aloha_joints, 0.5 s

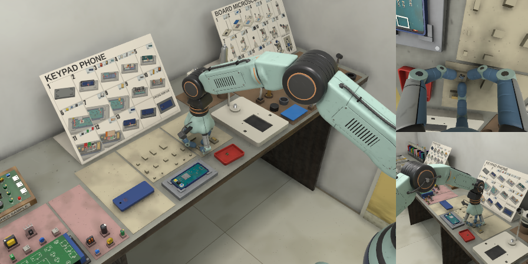R joints 9 45 63 0 61 30, 608 -104 8, 0 -3 -100, 79 -62 2, 22, tips 0 -19 133, 17 10 133, -16 9 133. Torso joints 154. Camera 159 778 866, 36 -69 -63, -89 -46 0
[0.151, 0.788, 1.092, -0.004, 1.064, 0.518, 0.16, 0.000, -0.019, 0.133, 0.017, 0.010, 0.133, -0.016, 0.009, 0.133, 0.154]

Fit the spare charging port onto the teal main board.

[0.151, 0.788, 1.092, -0.004, 1.065, 0.518, 0.05, 0.000, -0.010, 0.133, 0.010, 0.005, 0.133, -0.008, 0.005, 0.133, 0.154]
